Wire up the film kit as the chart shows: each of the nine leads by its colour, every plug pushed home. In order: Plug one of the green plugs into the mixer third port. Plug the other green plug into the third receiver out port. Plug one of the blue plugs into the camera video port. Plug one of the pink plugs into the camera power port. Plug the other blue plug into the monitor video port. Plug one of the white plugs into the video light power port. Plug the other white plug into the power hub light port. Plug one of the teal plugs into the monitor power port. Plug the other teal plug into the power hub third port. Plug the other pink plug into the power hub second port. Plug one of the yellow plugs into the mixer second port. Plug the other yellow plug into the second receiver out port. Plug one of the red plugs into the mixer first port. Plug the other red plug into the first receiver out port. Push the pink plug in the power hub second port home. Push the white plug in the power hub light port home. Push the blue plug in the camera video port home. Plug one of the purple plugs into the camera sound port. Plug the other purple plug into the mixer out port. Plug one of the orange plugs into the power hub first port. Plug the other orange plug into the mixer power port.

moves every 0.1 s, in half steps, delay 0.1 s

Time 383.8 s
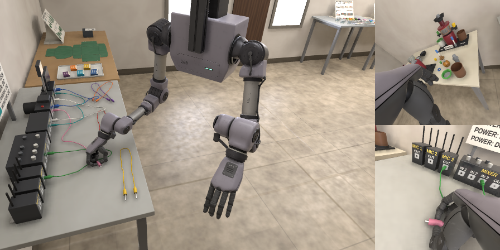C535 R404727481519594471409506460003t516532608i522557609m505543574r489540566l473538559e469672568 L529661383500600500550500586096t515512623i526394624m505394625r484394622l460398603e568663460

Rt499499500i500500501
R501502502t500501500i500499499m500500499r500500499l500500499
Rt500503499i500498498m500500497r500500497l500500497
Ri500497498
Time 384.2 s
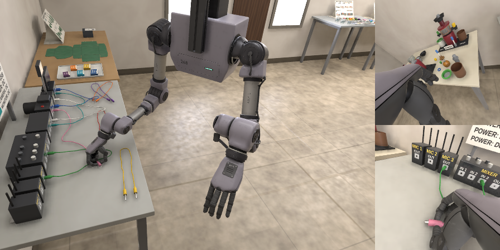C535 R404727481519594471409506460002t516532608i522556609m505543573r489540565l473538558e469672568 L529661383500600500550500586096t515512623i526394624m505394625r484394622l460398603e568664460

Rt500504499i500496498m500500497r500500497
Rm500500497r500500497l500500498
R500502500m500500497l500500498
Rm500500497r500500497l500500498
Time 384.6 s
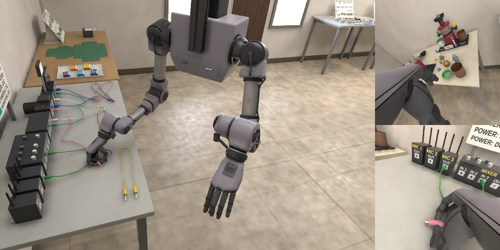C535 R404727481519594471409506460001t516533607i522555609m505543568r489540561l473538555e469672568 L529661383500600500550500586096t515512623i526394624m505394625r484394622l460398603e568663460

Rm500500497l500501498
hold
Rm500501498r500501499l500501498
R500498500t500507498i499494497l500501499
R500492500t501513495i499489494r500502499
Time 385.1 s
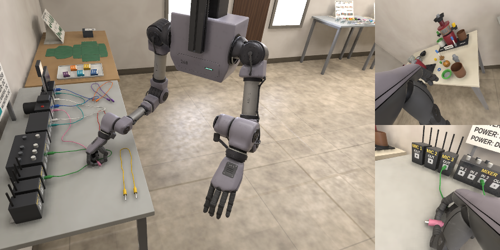C535 R404727481519594471409506460001t515533607i522555609m505544565r488541558l473539553e469672568 L529661383500600500550500586096t515512623i526394624m505394625r484394622l460398603e568663460

R500486500t502515494i499487492m500500499
R498482501t502510496i499491495m500501498r500501498l500501499
R498482501t503508497i500492496r500501498
R498482501
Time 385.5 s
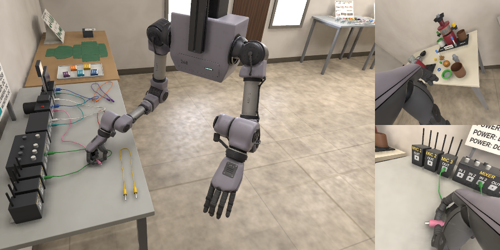C535 R404724482519594471409506460000t514534608i522554609m505545563r488542556l472540552e469672569 L529661383500600500550500586096t515512623i526394624m505394625r484394622l460398603e568663460

R499484498m500500499l500500499
R499490498
hold
hold
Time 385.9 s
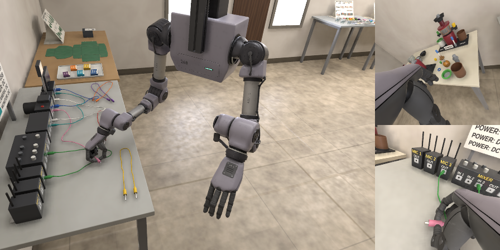C535 R404722481519594471409506460001t515534608i522554609m505545563r488543556l472540551e469672569 L529661383500600500550500586096t515512623i526394624m505394625r484394622l460398603e568663460

R496492500499506498500
R487482501499512498500
R477470500497518499500
R469462499496522498500
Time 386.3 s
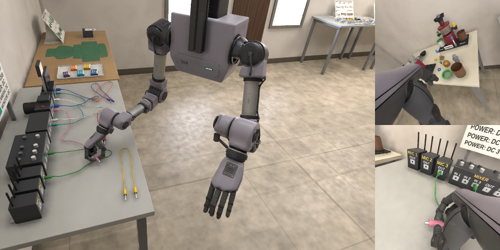C535 R402719482518593469406506465001t515534608i522554609m505545563r488543556l472540551e468672569 L529661383500600500550500586096t515512623i526394624m505394625r484394622l460398603e568663460

R466462506496528498500
R462462511496530498500
R462468515496532498500
R459474517498532497500
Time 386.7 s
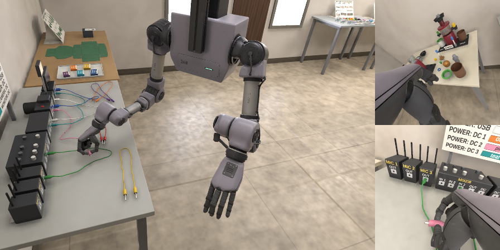C535 R393710483512592462401508488001t515534608i522554609m505545563r488543556l472540551e463671569 L529661383500600500550500586096t515512623i526394624m505394625r484394622l460398603e568663460

R456478519498532497500
R455482522496532498500
R454486525496532498500
R452488526497532499500
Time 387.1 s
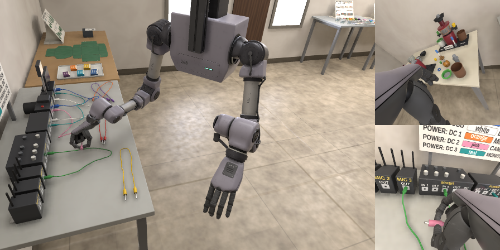C535 R383706488504591458401510512001t515534608i522554609m505545563r488543556l472540551e455670570 L529661383500600500550500586096t515512623i526394624m505394625r484394622l460398603e568663460

R452490526497532502500
R452490526497532502500
R457490530497532502500
R460488531497534502500
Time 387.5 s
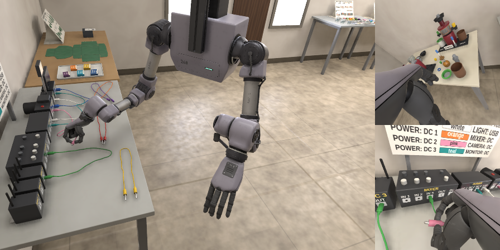C535 R372703494493589455407510535001t515534608i522554609m505545563r488543556l472540551e449668571 L529661383500600500550500586096t515512623i526394624m505394625r484394622l460398603e568663460

R464492533497532502500
R465494535497532502500
R468496540498532501500
R473498541501532502500
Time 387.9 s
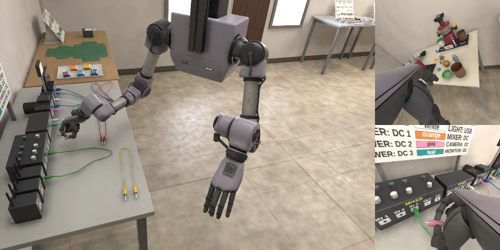C535 R365702500482588456417511554001t515534608i522554609m505545563r488543556l472540551e445667572 L529661383500600500550500586096t515512623i526394624m505394625r484394622l460398603e568663460

R478500541504532500500
R482504541506532499500
R482506541507532500500t504510495i499491495
R485508541509532499500t504509496i500492496
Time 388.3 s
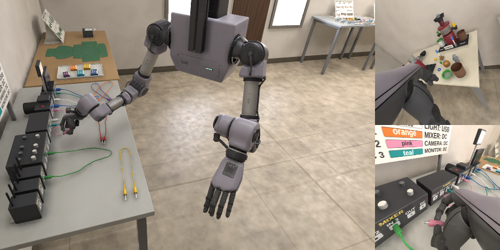C535 R359703511471589465434508575001t515534608i522554609m505545563r488543556l472540551e441666572 L529661383500600500550500586096t515512623i526394624m505394625r484394622l460398603e568663460

R485508541511532498500
R484508540512530500500t503511495i499490494
R483508538512530500500t503512494i499488493
R483508538512530500500t502509496i499492495
